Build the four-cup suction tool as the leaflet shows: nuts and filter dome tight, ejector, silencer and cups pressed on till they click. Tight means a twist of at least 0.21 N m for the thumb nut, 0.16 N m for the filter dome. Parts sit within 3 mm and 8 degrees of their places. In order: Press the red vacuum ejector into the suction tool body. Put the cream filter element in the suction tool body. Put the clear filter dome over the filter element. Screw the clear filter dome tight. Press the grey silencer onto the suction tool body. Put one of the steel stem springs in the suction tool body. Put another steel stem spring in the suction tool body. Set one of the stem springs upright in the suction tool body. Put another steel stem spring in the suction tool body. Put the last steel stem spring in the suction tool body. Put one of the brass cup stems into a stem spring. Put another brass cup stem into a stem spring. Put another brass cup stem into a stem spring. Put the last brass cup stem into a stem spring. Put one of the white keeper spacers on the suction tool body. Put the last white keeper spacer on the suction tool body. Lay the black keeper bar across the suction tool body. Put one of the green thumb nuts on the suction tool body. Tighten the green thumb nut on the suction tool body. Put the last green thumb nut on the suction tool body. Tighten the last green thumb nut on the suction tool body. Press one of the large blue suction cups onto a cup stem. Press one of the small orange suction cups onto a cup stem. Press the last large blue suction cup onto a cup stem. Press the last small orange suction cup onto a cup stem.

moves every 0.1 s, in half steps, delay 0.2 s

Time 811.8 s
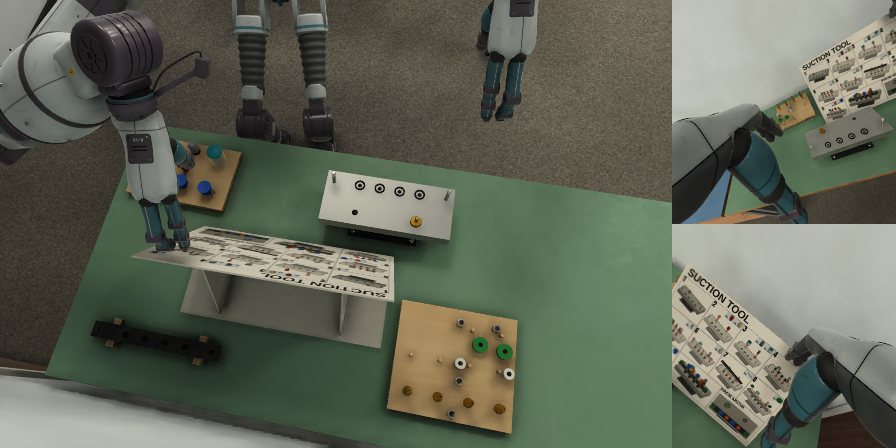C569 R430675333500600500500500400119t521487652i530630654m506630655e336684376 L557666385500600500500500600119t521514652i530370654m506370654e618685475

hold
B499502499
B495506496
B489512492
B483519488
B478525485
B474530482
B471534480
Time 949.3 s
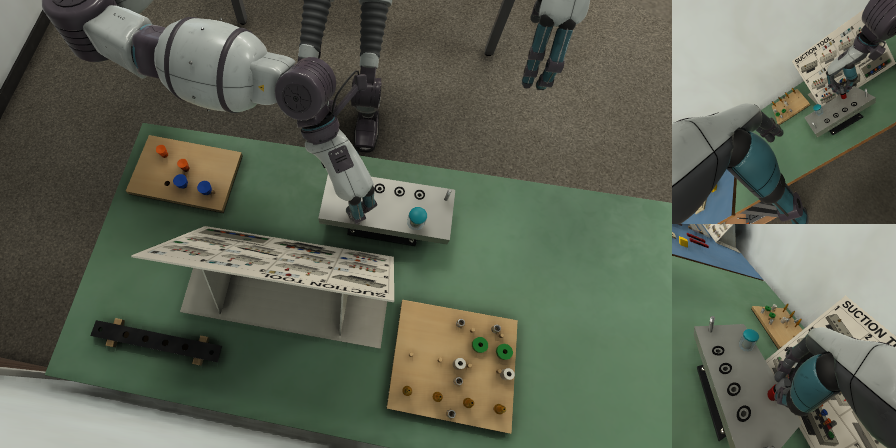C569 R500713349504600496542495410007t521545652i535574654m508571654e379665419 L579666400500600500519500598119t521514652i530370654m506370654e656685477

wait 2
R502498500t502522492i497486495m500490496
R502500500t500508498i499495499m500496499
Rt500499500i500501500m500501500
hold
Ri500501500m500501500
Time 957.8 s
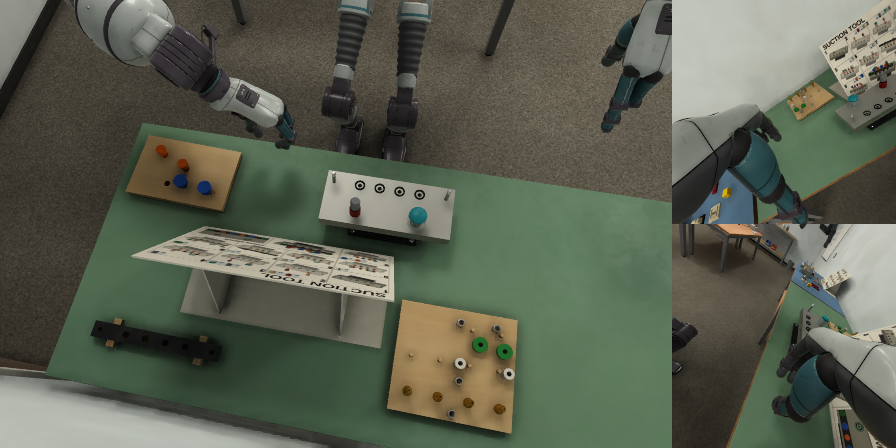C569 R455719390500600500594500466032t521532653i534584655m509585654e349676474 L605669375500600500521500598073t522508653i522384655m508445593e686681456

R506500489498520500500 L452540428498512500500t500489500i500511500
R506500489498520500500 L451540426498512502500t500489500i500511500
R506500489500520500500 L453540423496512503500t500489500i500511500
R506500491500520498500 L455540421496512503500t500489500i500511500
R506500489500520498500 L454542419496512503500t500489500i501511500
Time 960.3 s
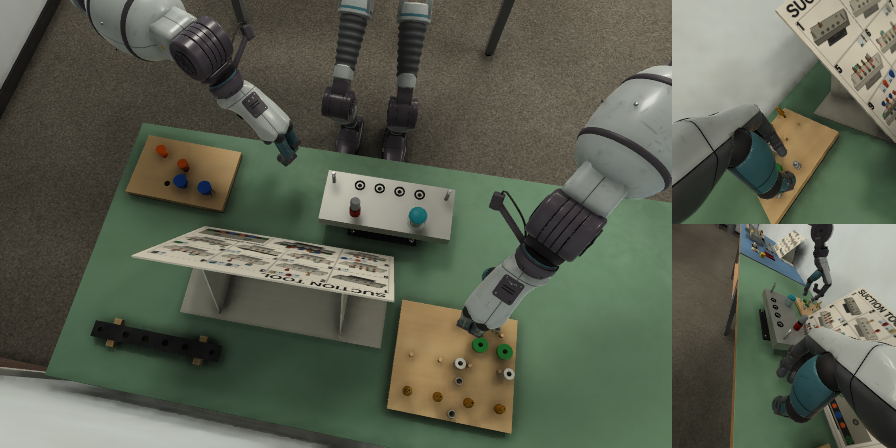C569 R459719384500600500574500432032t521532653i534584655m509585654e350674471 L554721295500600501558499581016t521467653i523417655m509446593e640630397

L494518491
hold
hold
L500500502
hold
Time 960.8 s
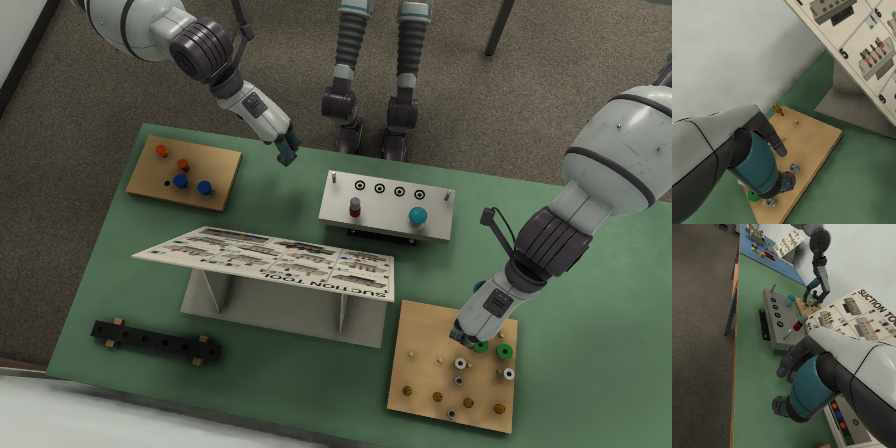C569 R459719384500600500574500432032t521532653i534584655m509585654e350674471 L553726292500600500558500581016t521467653i523417655m509446593e637631394

hold
hold
R498500500
hold
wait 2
L498510500t500496500i500503500
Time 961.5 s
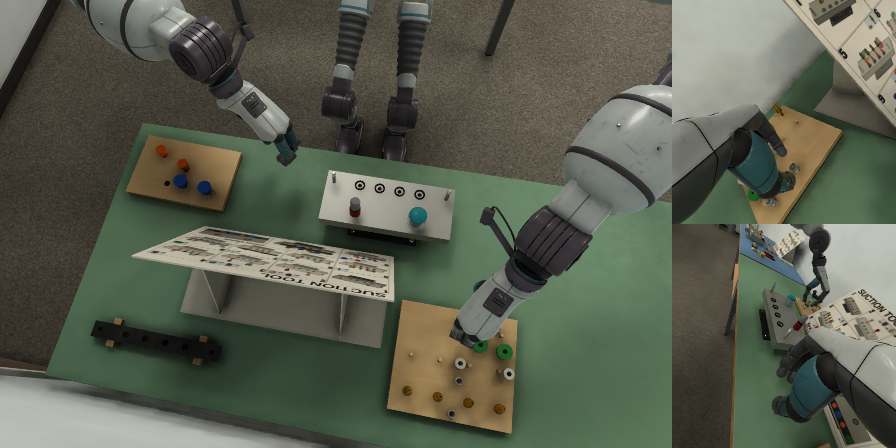C569 R459719384500600500574500432032t521532653i534584655m509585654e350674471 L553726292500600500558500581016t521467653i523417655m509446593e638631395

L496520499m500500499
L496528499t502486497i502513497m500500497
R500502500 L498528498t500499500i500501500m499500500
L500528500t501494499i501506499m500500499
L500524500t500490497i501510497m500500497
Lt499503501i499497501m500500501
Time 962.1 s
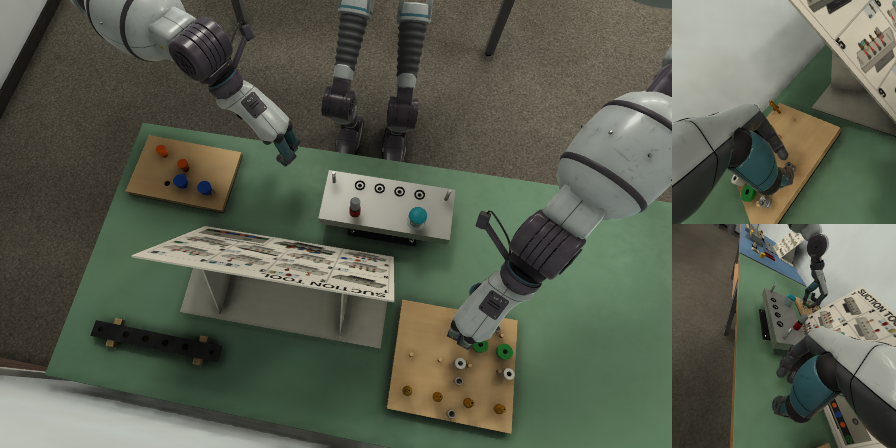C569 R459719384500600500574500432032t521532653i534584655m509585654e350674471 L552731292500600500558500581004t522459652i524424654m508446592e636633393

Lt499506502
L500504500t499508502i498492502
Lt500504501i500496501
Lt500501500i500499500
Lt500493500i500504500
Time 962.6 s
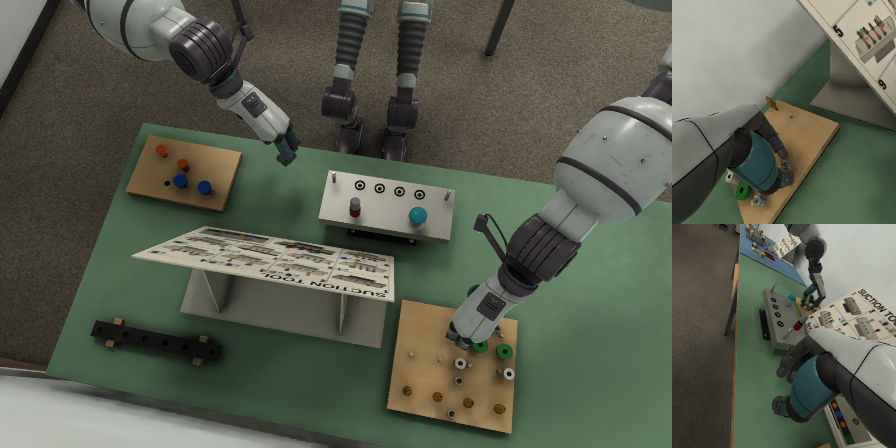C569 R459719384500600500574500432032t521532653i534584655m509585654e350674471 L552734292500600500558500581010t521463654i523421655m508446593e636634392

Li500505500
Lt500493500i500505500
Lt500494500i501506500
Lt500494500i501506500
Lt500498499i500503499
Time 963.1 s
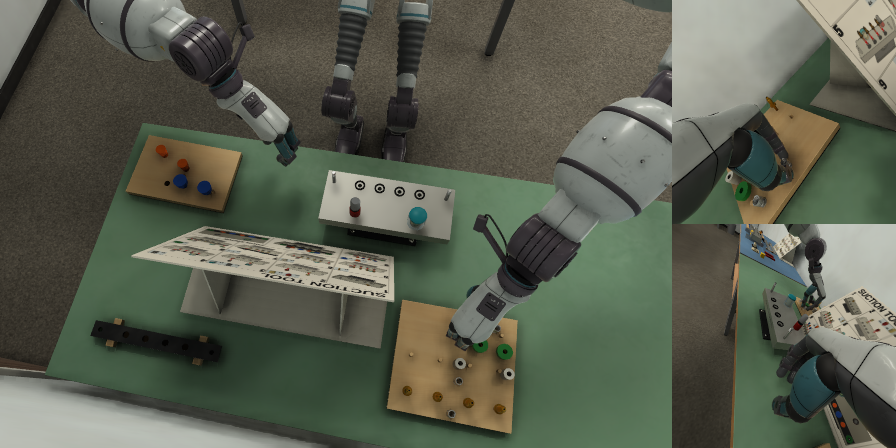C569 R459719384500600500574500432032t521532653i534584655m509585654e350674471 L552734292500600500558500581001t521457654i524425655m508446593e636634392

Lt501495498i501506498m500500498
Lt501493497i501507497m500501496
Lt501492498i501508498
Lm500500496
Lm500500496
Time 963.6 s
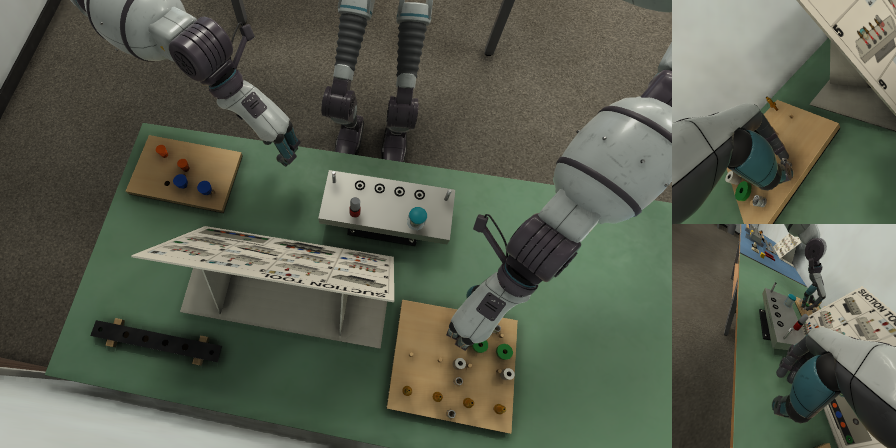C569 R459719384500600500574500432032t521532653i534584655m509585654e350674471 L552734292500600500558500581000t521455653i524426655m508446590e636634392

hold
Lm500500496
hold
Lm500500496
hold
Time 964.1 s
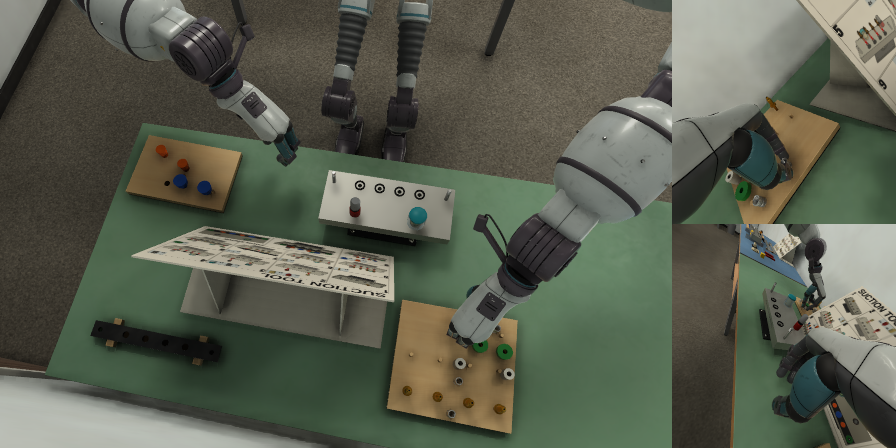C569 R459719384500600500574500432032t521532653i534584655m509585654e350674471 L552734292500600500558500581000t521456654i524426655m509446584e636634392

Lm500499497
L500496500
L500488500
L500478500
L500472500
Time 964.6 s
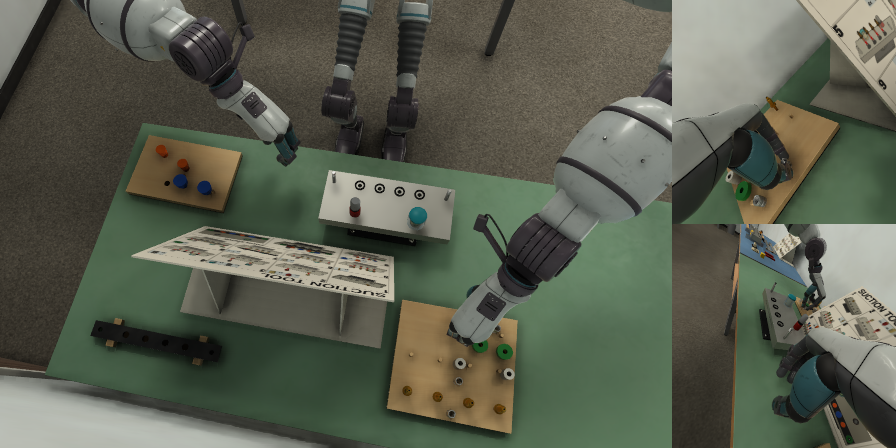C569 R459719384500600500574500432032t521532653i534584655m509585654e350674471 L552733292500600500558500581000t521456654i524426655m509445581e636633392

L500460502
L503446506
L504428509
L504416511
L500410522
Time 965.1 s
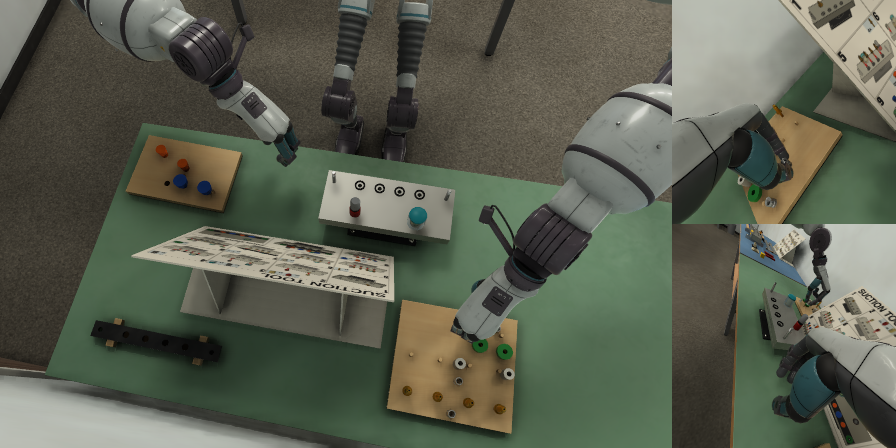C569 R459719384500600500574500432032t521532653i534584655m509585654e350674471 L553722293500600500558500581000t521456654i524426655m509445581e638630396

L495414538502502500500
L488432557502508500500
L480460575500512500500
L473484586500516500500
L472494591502516500500
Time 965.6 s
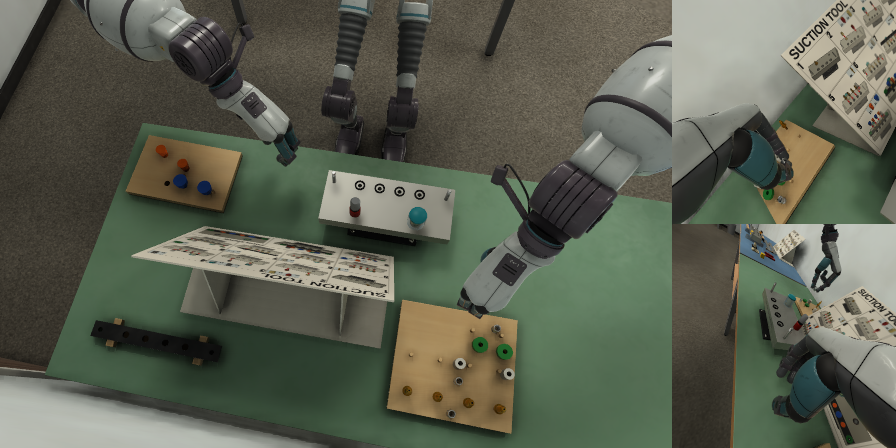C569 R459719384500600500574500432032t521532653i534584655m509585654e350674471 L551703304500600499562501579000t521456654i524426655m509445581e644623405

L473498593502516500500
L475500592502516500500
L473500595502516500500
L473498593502516502500
L471500593502516502500
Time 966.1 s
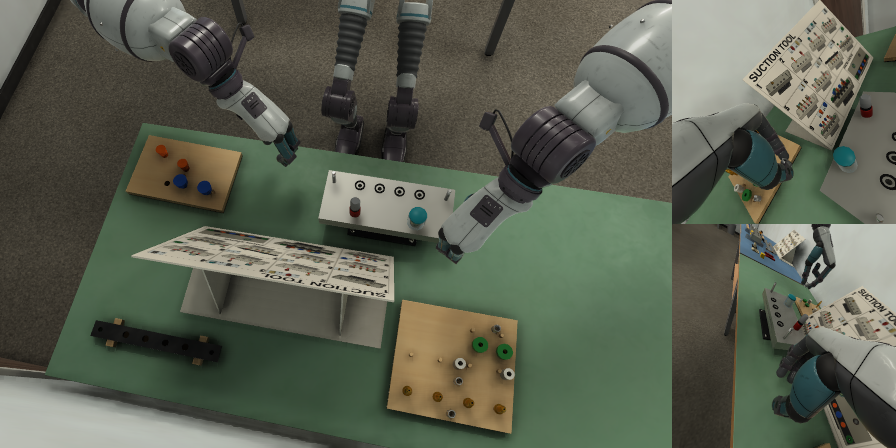C569 R459719384500600500574500432032t521532653i534584655m509585654e350674471 L544702327500600499572500570000t521456654i524427655m509445581e651622413

L470500589502516500500
L471502585502514500500
L475504582502514500500
L480512569502512500500
L487522547502508500500
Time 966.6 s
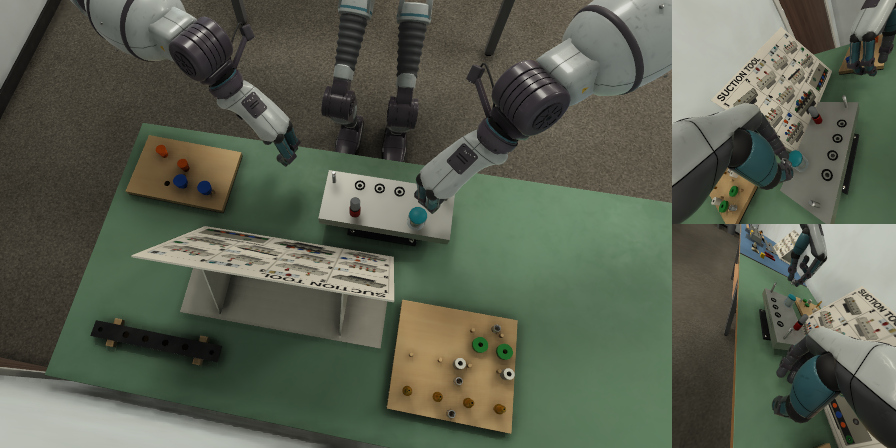C569 R459719384500600500574500432032t521532653i534584655m509585654e350674471 L537703350500600499580500560000t521456654i524427655m509445581e655621418

L493534526502504502500
L496540511
L499542504e500518488
L500544502
L500542500
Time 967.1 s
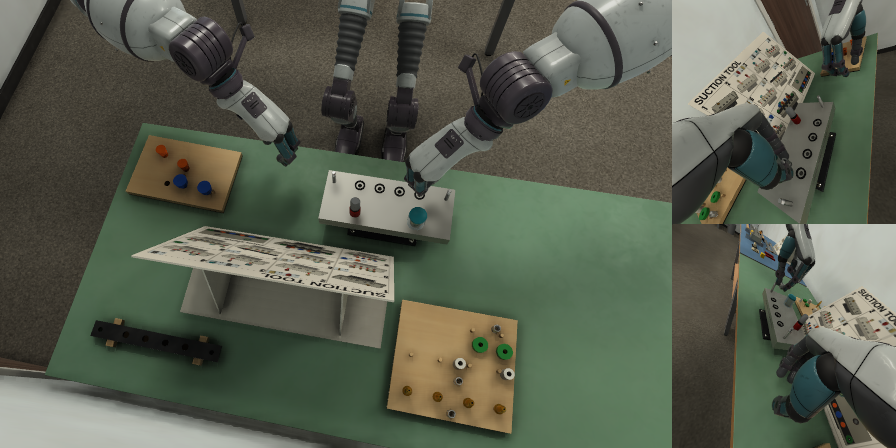C569 R459719384500600500574500432032t521532653i534584655m509585654e350674471 L535710356500600500582500557000t521455654i524427655m509445581e656623417

L500538500
L500526500
L500514502
hold
hold
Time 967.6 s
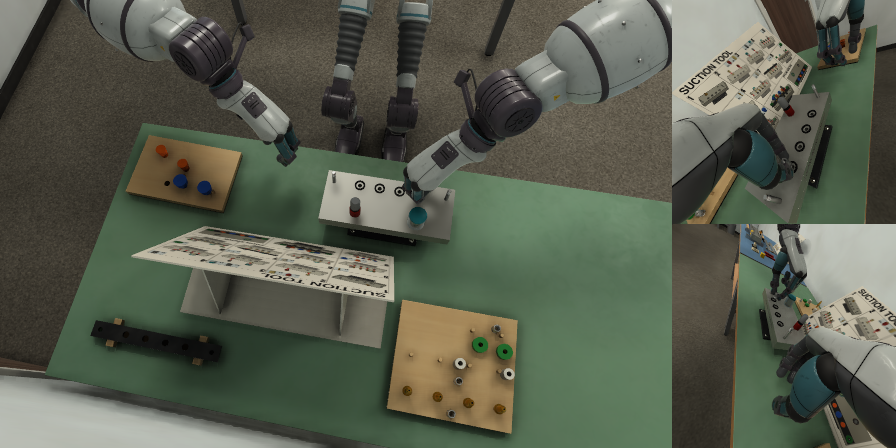C569 R459719384500600500574500432032t521532653i534584655m509585654e350675471 L535718357500600500582500557000t521456654i524427655m509445581e655625415

hold
L500504498
L500510500
L500512500
L500510500
L500506500
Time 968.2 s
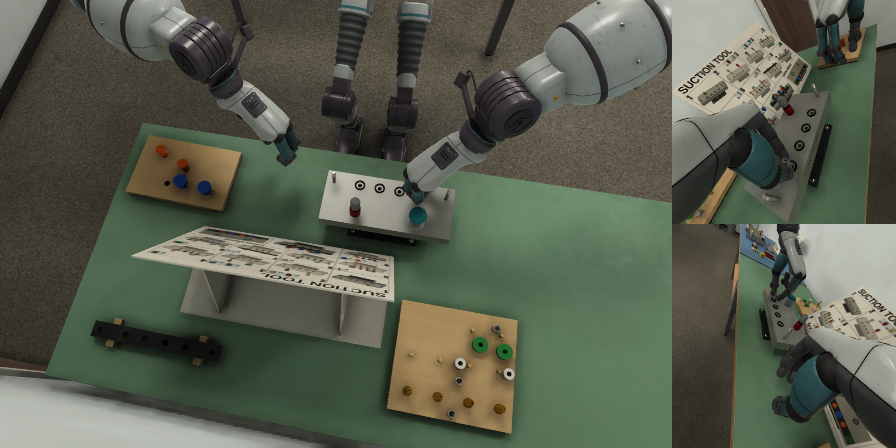C569 R459719384500600500574500432032t521532653i534584655m509585654e350675471 L535720357500600500582500557000t521456654i524427655m509445581e655626415

hold
hold
hold
Lt501496499i501504499
Lt499500500i500500501
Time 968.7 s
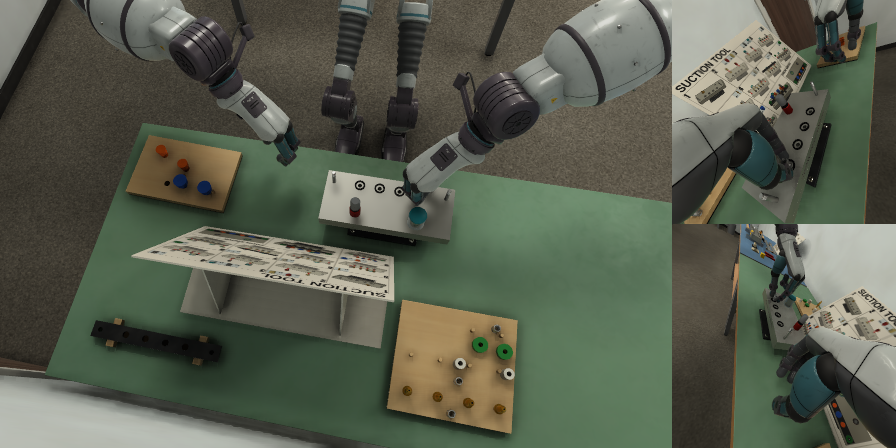C569 R459719384500600500574500432032t521532653i534584655m509585654e350675471 L535720357500600500582500557000t521456654i524427655m509445581e655626414

Lt500501500i500499500
Lt500501500
Lt500501500i500499499
Lt500501500
Lt500505500i499495500m500500501
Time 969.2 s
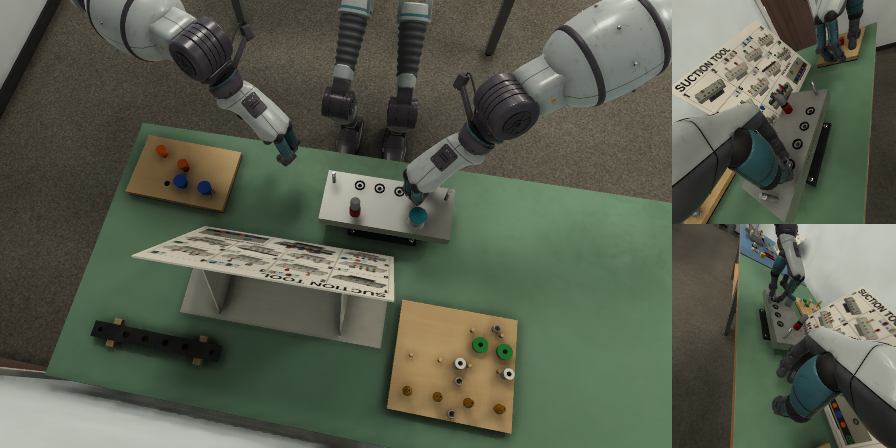C569 R459719384500600500574500432032t521532653i534584655m509585654e350675471 L535721357500600500582500557002t521457654i524425655m509445581e655626414

Lt501508500i499493500m500502504
Lm500503506
Lt500504499m500503506
Li500500499m500499507
hold
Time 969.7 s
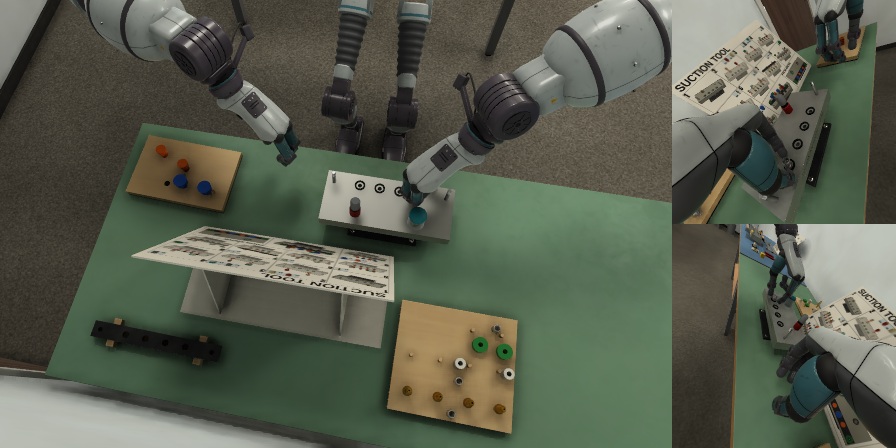C569 R459719384500600500574500432032t521532653i534584655m509585654e350675471 L535721357500600500582500557012t521465654i523418655m509448586e655626414

Lm500498504
Lm500499503
hold
hold
L500486500
L500470502
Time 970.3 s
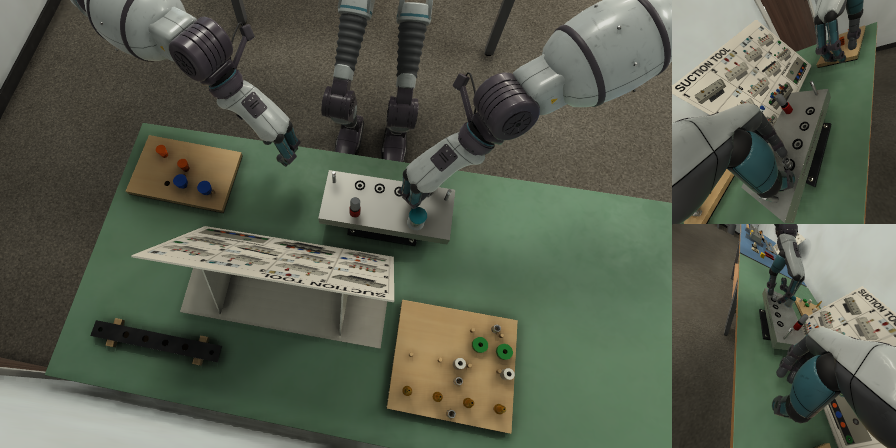C569 R459719384500600500574500432032t521532653i534584655m509585654e350675471 L535721357500600500582500557012t521465653i523419654m509446593e655626414

L500454500
L500450500
L501448496
L504452489t500499500
L513460471500494500500
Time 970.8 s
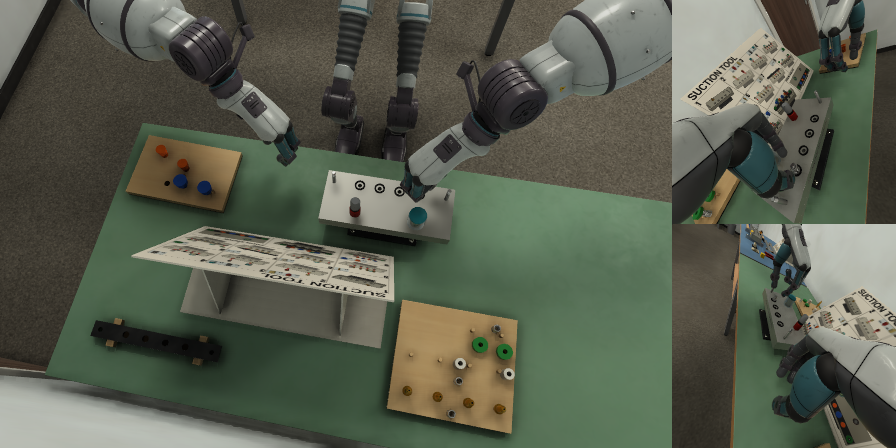C569 R459719384500600500574500432032t521532653i534584655m509585654e350675471 L535710357500600500582500557012t521465653i523419654m509446593e656623418

L524470453500488500500t501495499i501504499m500500497
L536486434500482500500t500501500i499498500m499500500
L544498422500480500500t500498500i500501500m500500499
L548504418500480500500t500497500i500502500m500500497
L548504418500480498500
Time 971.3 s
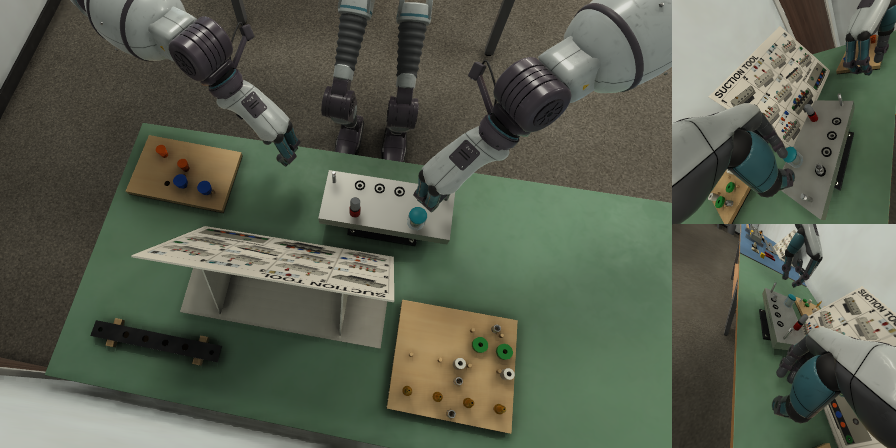C569 R459719384500600500574500432032t521532653i534584655m509585654e350675471 L542704344499600500576500565011t521463653i523419654m508446592e657623419

L548502418500480498500t500502501i500498501m500500502
L545500416500480498500i500498501m500500503
L545502416498480500500e491506483
L545502416498478500500t500502500m500500501e488504482
L548504418498478498500m500500501e486502480
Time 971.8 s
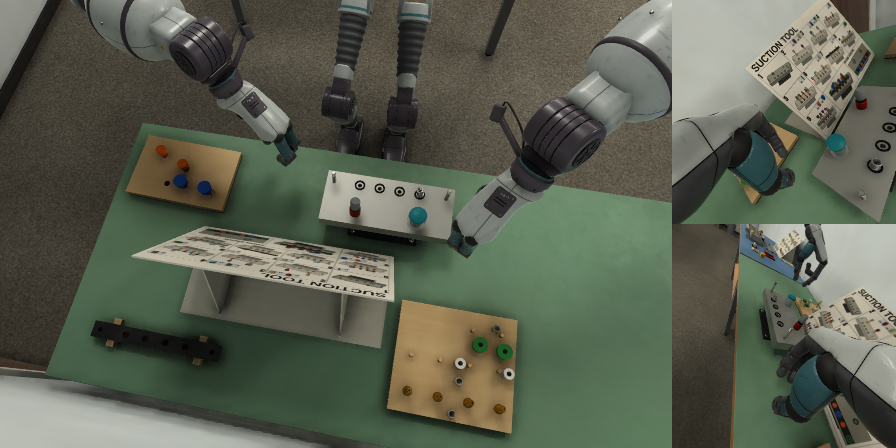C569 R459719384500600500574500432032t521532653i534584655m509585654e350674471 L553705323500600501564500577011t521463654i524420655m509446592e655624415

L548504418498480498500e482500479
L545504416498480498500
L543506417498480498500
L537512426498480498500
L531524439498484500500
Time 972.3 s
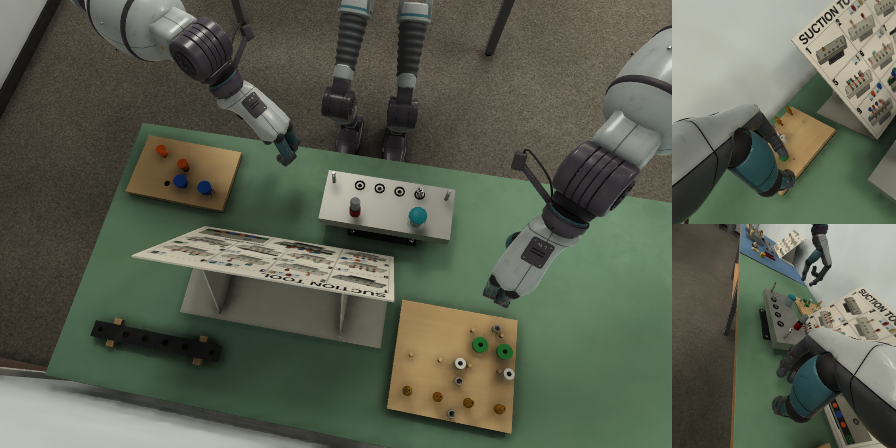C569 R459719384500600500574500432032t521532653i534584655m509585654e350674471 L565706302500600501549500587011t521464653i524420655m509446593e650624410

L520534456498490500500
L513542469
L503548481
L500550490
L499550492
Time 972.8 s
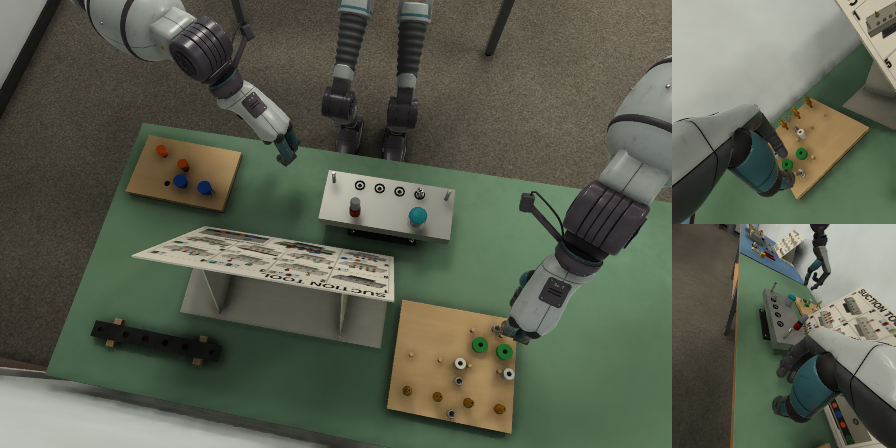C569 R459719384500600500574500432032t521532653i534584655m509585654e350674471 L570714292500600500542500591011t521465653i524420655m509446593e646627404

L499550492
L496542491
L497534493
L497518494
hold
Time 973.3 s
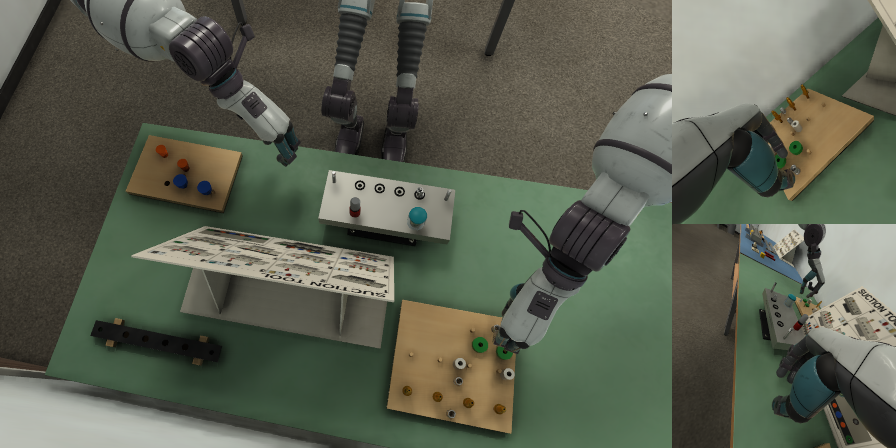C569 R459719384500600500574500432032t521532653i534584655m509585654e350674471 L569725290500600500542500591011t521465653i524420655m509446593e644631400

hold
hold
hold
L502508502
L502516502
L502520502
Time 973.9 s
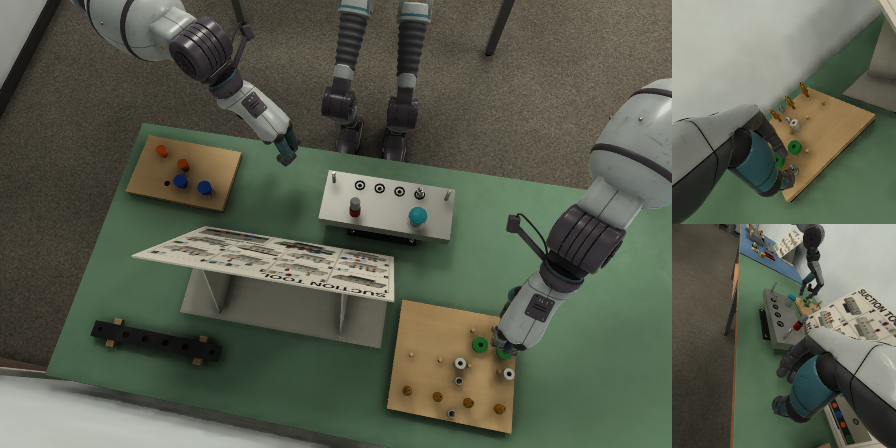C569 R459719384500600500574500432032t521532653i534584655m509585654e350674471 L569726289500600500542500591011t521465653i524420655m509446593e643631399

L500520500
L500518500
L500520500
L500518502
L500518502
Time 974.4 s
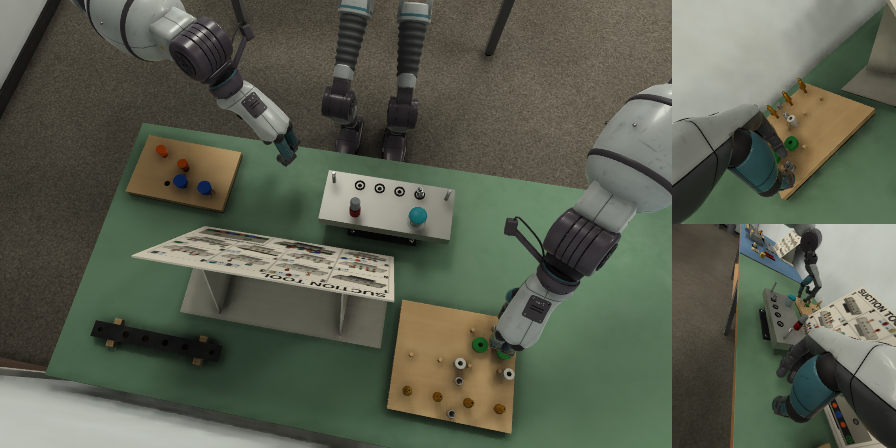C569 R459719384500600500574500432032t521532653i534584655m509585654e350674471 L569731290500600500542500591011t521465653i524420655m509446593e643632398

hold
hold
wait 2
Lt500496500i500504500
Lt500494500i500505500
Li500505500
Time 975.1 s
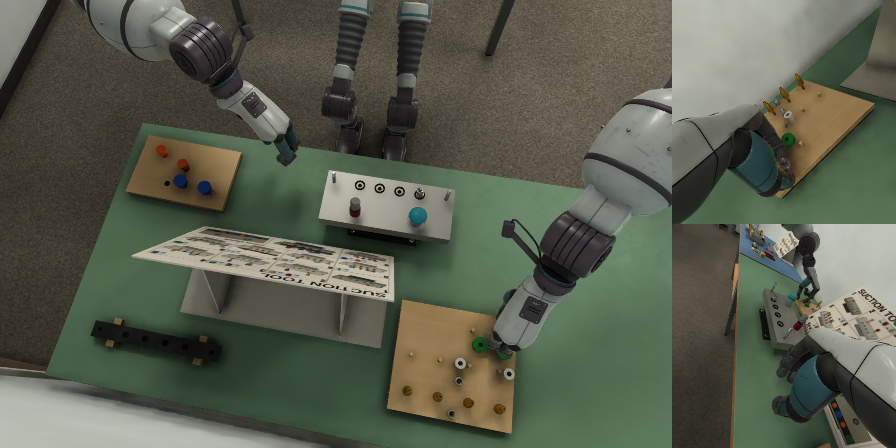C569 R459719384500600500574500432032t521532653i534584655m509585654e350674471 L569734290500600500542500591011t521464653i524420655m509446593e643633398

Lt500495500i501505500
Lt500495500i501505500
Lt500495500i501505500
Lt500498499i500502499
L500502500t500495498i500505498m500500498
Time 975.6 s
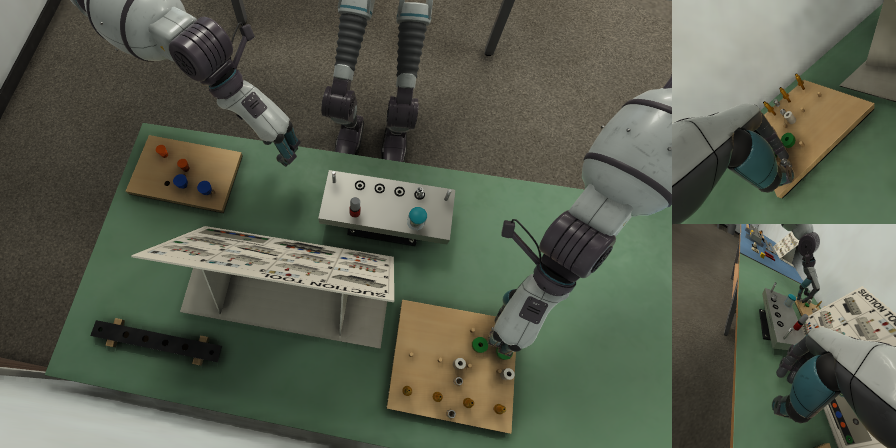C569 R459719384500600500574500432032t521532653i534584655m509585654e350674471 L569734290500600500542500591001t521458654i524427655m509446593e643633398

Li501506498m500501496
Lt501494498i501507498
Lm500500496
Lm500500496
Lm500500496
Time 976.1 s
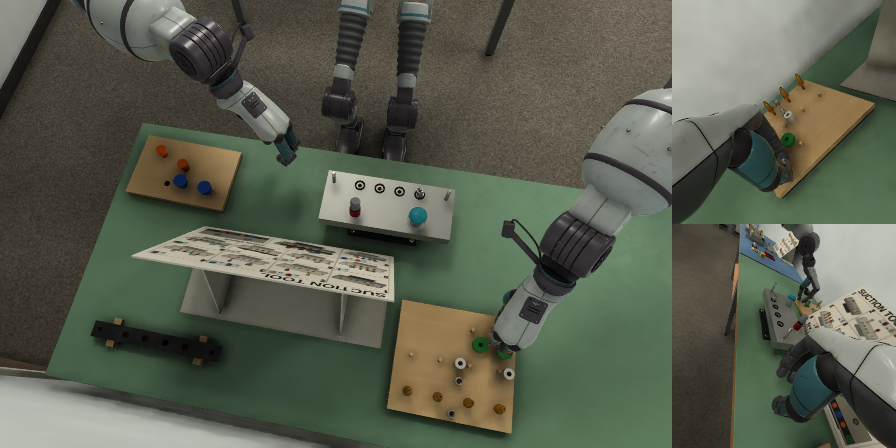C569 R459719384500600500574500432032t521532653i534584655m509585654e350674471 L569734290500600500542500591000t521457653i524427655m509446589e643633398

L500500500
L500492500m500500496
L500482500
L500472500
L500468502m500499498
